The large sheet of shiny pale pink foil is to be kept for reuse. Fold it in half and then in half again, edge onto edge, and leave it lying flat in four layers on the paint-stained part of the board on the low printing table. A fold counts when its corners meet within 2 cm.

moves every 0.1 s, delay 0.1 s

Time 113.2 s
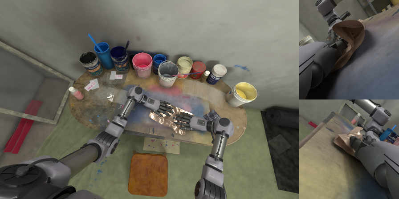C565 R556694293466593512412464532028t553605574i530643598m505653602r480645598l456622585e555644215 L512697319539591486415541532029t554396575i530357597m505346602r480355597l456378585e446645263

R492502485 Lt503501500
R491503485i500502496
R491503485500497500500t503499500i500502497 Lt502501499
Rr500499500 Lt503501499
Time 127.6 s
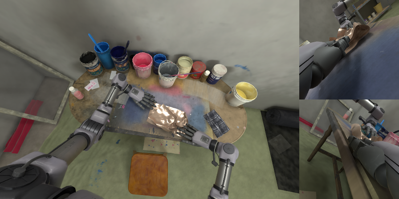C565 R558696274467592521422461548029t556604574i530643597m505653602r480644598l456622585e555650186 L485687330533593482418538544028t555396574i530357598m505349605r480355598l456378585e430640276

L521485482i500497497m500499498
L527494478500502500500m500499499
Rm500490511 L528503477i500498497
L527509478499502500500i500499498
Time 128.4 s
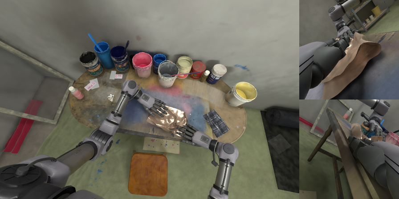C565 R558696274467592521422461549030t556604574i530643597m505654602r480644598l456622585e555650186 L501687317532593481420537546030t555396574i530357597m505346602r480355598l456378585e441645266

L497520501500498500500i500499500
Rm500489510 L495509502500495500500
L494503503501492500500
L493501504501491500500
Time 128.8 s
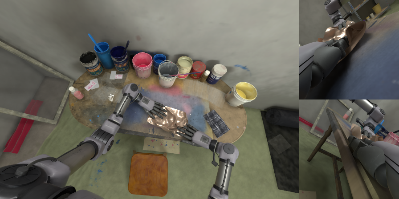C565 R558696274467592521422461548030t556604574i530643597m505654602r480644598l456622585e555650186 L501696317533593481418538544030t555396574i530356596m505346602r480355598l456378585e441645266

L494500503500491500500
Rr500500501 L494500503500491500500
L494500503500492500500
L493500503500491500500i500500499
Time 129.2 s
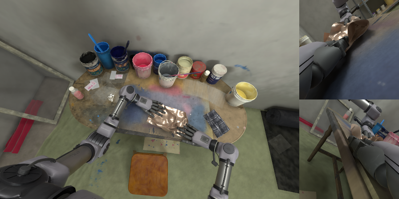C565 R558696274467592521422461549029t556604574i530643597m505653602r480645598l456622585e555650186 L498696319535593486413537533030t555396574i530356597m505346602r480355598l456378585e436647262

L494500504500491500500
Rm500489511 L494501503500491500500i500501500
Rr500499500 L494500503500492500500
L494501503500492500500i500500501
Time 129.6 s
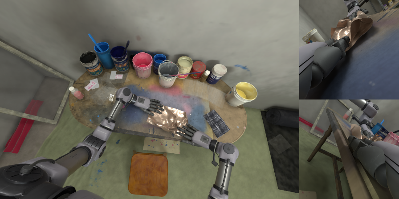C565 R558696274467592521422461549030t556604574i530643597m505654601r480645598l456622585e555650186 L496696321536593491410537521030t555396574i530357596m505346602r480355597l456378585e432648259

Rr500500499 L496500503500493500500
Rr500499500
Ri500498503r500499499
Rr500499499 Li500500499
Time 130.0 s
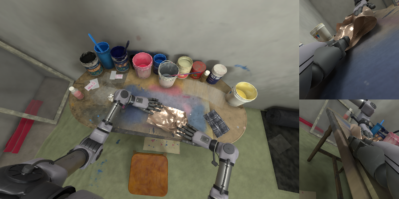C565 R558696274467592521422461548029t556604574i530643597m505653602r480644598l456622585e555650186 L494696322537593494408537513030t555396574i530357597m505346602r480355598l456378585e429648257

Rr500499499
Rr500500497 Li500500499
Rr500501496 L500497499
Rr500503493 L500489498
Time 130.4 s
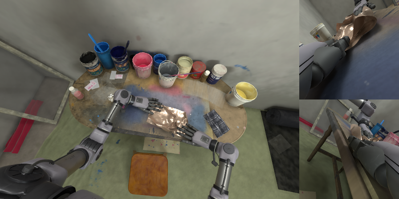C565 R558696274467592521422461548029t556604574i530643597m505653602r480645598l456622585e555650186 L494696322537593494408537513030t555396574i530357596m505346602r480355598l456378585e429648257

Rr500502496 L502488496500502500500
Rr500499502 L505497494500505500500
Rr500498505 L506507493500506500500
Ri500497502r500497505 L503514495
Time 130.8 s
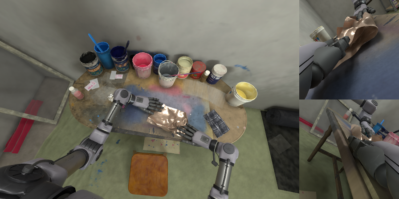C565 R558696274467592521422461549030t556604574i530643597m505653602r480646593l456622585e555650186 L495693321537593493409537516030t555396574i530357596m505346602r480355598l456378585e429649256

Rr500499502 L499515499500500500500
L495509502500497500500
L492504503500496501500i500501501m500502502
L490502503500495501500i500501502m500503503
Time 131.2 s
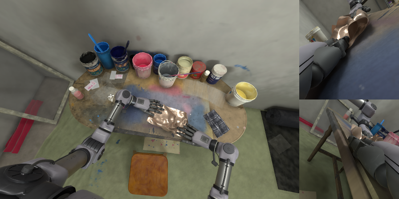C565 R558697274467592521422461548029t556604574i530643597m505654602r480645597l456622585e555650186 L496697320538592493409538518031t555396574i530356595m505344599r480354596l456378585e430648257

Ri500498503m500489512 L490502504500495501500i500502503r500502503
L490502504500495501500i500502504m500504504r500503503
Rr500500501 L490502504500494501500m500504505
L489502504500494501500i500503504m500504505
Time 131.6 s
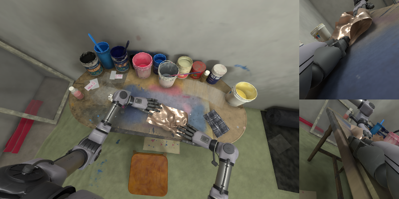C565 R558697274467592521422461549030t556604574i530643596m505654602r480645597l456622585e555650186 L493697322538592495409539512031t555396574i530355595m505345599r480354596l456378585e427648256

Rm500489511 L489502504499494502500m500504505
Rm500488512 L489502504499495502500i500502503m500505505r500502502
Ri500497504m500489511r500499501 L489503503500495501500m500505506r500502502
Rm500488511 L489503503500495501500i500502502
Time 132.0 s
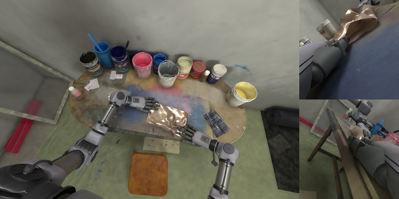C565 R558697274467592521422461549030t556604574i530643597m505654602r480645597l456622585e555650186 L489697324539592498408539506031t555396574i530356596m505345600r480356597l456378585e423648255

Rr500499500 L491503502500495502500r500502503
Li500501501m500505506
Ri500497503 L496503500i500502502r500502502
Li500501500r500501501
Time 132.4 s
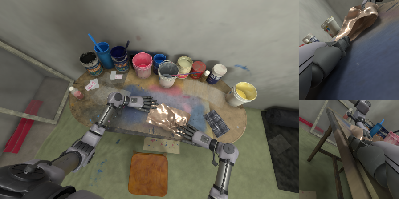C565 R558696274467592521422461549030t556604574i530643597m505653602r480645597l456622585e555650186 L487697325539592500408539501030t555396574i530356597m505346601r480356598l456378585e420648253

Li500501500m500504504
Li500501499
Li500500498
Li500499496m500505505
Li500498495r500501500
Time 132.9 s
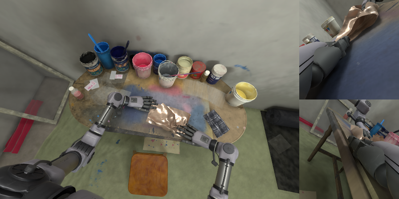C565 R558696274467592521422461549030t556604574i530643597m505654602r480645597l456622585e555650186 L487697325539592500408539501030t555396574i530356597m505346601r480356598l456378585e420648253

Rr500500501 Li500497494
Rm500488512 Li500500499r500501501
Li500500502r500502502
Rr500499501 Lm500506507
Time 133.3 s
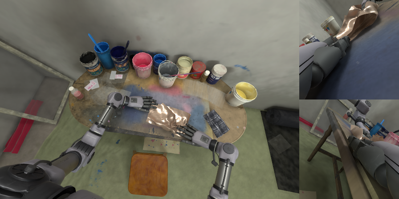C565 R558696274467592521422461549030t556604574i530643597m505654602r480645597l456622585e555650186 L487697325539592500408539501032t555396574i531354591m505346600r480356597l456378585e420648253

Li500502504
Ri500497503 Lm500507507r500502503
Lm500507507
Lm500507507
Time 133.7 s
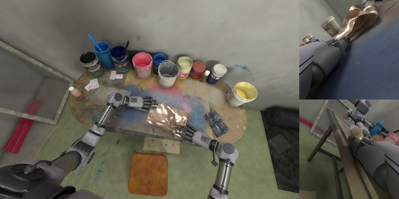C565 R558696274467592521422461549030t556604574i530643597m505654602r480645597l456622585e555650186 L487697325539592501408539501031t555396574i530355596m505346601r480356598l456378585e420648253

Ri500497503 Li500502502r500500501
Lm500507508
R501502497
R502495496r500499501 Lr500503503
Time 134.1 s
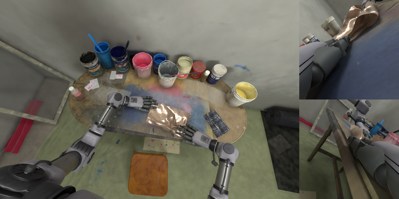C565 R558696274467592521422461549029t556604574i530643597m505653602r480645597l456622585e555650186 L487697325539592501408539501030t555396574i530356596m505346601r480355598l456378585e420648253

R507490494 Lr500501500
R515490490i500500499r500500499 Li500502502r500503503
R520492487i500502498m499494505r500501499 Lr500499499
R522494487m499498501
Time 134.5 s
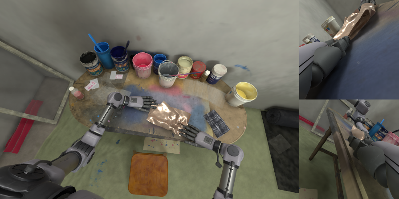C565 R562693271469593519421464549024t556604574i530641599m505644611r480644598l456622585e558649184 L487696325539592501408539501030t555396574i530356596m505346602r480356598l456378585e420648253

R523495488m499501499 Li500502502
R523493489i500501499m500506494
R522490490m500508492
R521489491m500508492 Li500502503
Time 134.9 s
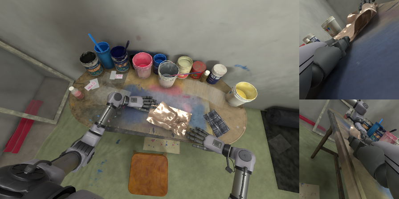C565 R572690267470593519421464550026t556604574i530643597m505647608r480645597l456622585e567645179 L487697325539592500408539501030t555396574i530357596m505346602r480355597l456378585e420648253

R521488493
R522488495500500499500 Lm500508508
R522488497499500498500
R521488500498500497500
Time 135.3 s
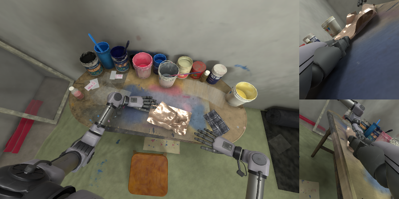C565 R581684264471594519420465550030t556604574i530643597m505654602r480645597l456622585e577641176 L487696325539592500408539501030t555396574i530357597m505347602r480355597l456378585e420648253

R520487503497500496500
R520487504497500496500 Lm500507507
R517489503498500497500
R510494501499500498500
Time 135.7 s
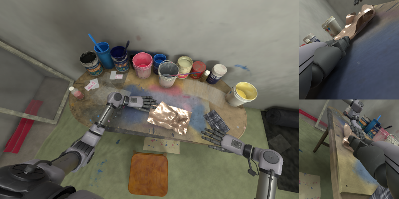C565 R590679265476596515419471551030t556604574i530643597m505654602r480645597l456622585e583637178 L487696325539592500408539501030t555396574i530357597m505347602r480355597l456378585e420648253

hold
hold
hold
R493502512500506500500
R486502524501511501500
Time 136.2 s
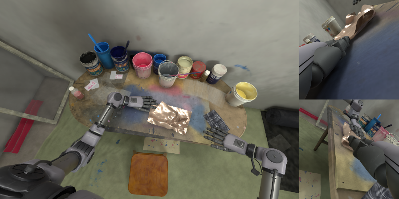C565 R592678265477596515418472551030t556604574i530643597m505654602r480645597l456622585e584636179 L487696325539592500408539501030t555396574i530357597m505347602r480355597l456378585e420648253

R480503532501514501500 Lm500506507
R480503534501516501500
R480503534501516501500 L499503499499500502500
R481502534502516501500 Li500503502m500506506
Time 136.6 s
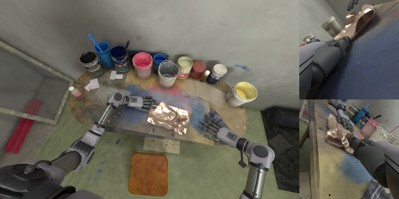C565 R585679277479596520430471565030t556604574i530643597m505654602r480645597l456622585e575642184 L487696325539592500408539501030t555396574i530357597m505347602r480355597l456378585e420648253

R483501530502514500500
R486502523501512500500 L499504499
R492501512
hold
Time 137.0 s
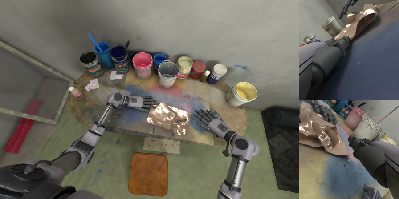C565 R578680290482595525445469578030t556604574i530643597m505654602r480645597l456622585e562647191 L487697325539592500408539501029t555396574i530357597m505347602r480355597l456378585e420648254

Li500502503
hold
hold
R500501500
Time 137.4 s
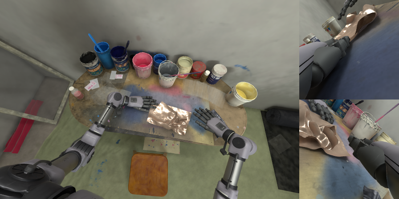C565 R578680291483595526446469579030t556604574i530643597m505654602r480645597l456622585e561648192 L487697326540592500408540500030t555396574i530357597m505347602r480355597l456378585e420648254

R500501500500501500500
hold
R500500499500500500500
hold
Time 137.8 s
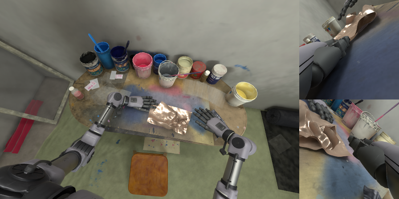C565 R578680291483595526447469579030t556604574i530643597m505654602r480645597l456622585e561648192 L487697325540592500408540500030t555396574i530357597m505347602r480355597l456378585e420648254

hold
R500488500 L495494501
R498475501 L492484503
R494471506498501502500 L493478502500500503500i500499500
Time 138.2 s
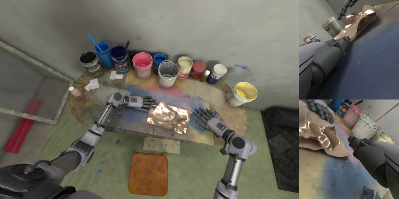C565 R578678291483595526447469579030t556604574i530643597m505654602r480645597l456622585e561648192 L486696326539592500408539500028t555396574i530358598m505349604r480355597l456378585e419648254

R489475511496501505500 L496476500i500498498m500497497
R490483512492502509500 L499481499500501503500m500495495
R492489511489503512500 L500486498500502504500i500498497m500495495
R491491513488504513500 L502488497500502504500i500498497
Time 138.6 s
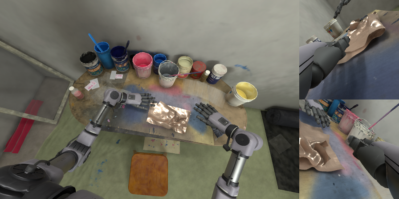C565 R574668294477595520450470582030t556604574i530643597m505654602r480645597l456622585e561647198 L484687326536593500407536501028t555396574i530358599m505349605r480355597l456378585e416647254

R488490515488504513500 L503489497500502504500
R485490516488504514500 L502488496500502504500
R484490517488504514500 L502486496500502504500
R485490517488504514500 L503486495500502504500
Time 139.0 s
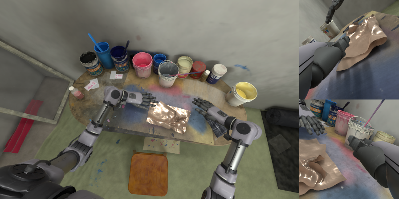C565 R569664300459591506461477589030t556604574i530643597m505654602r480645597l456622585e560644209 L484682324530595499405530504028t555396574i530359600m505347602r480355597l456378585e418648254

R486490516488503513500 L503486495500502504500
R486490516488503513500 L503486495500502504500
R485490516488504513500 L503485495500503504500
R485490516488504514500 L503485495500502504500
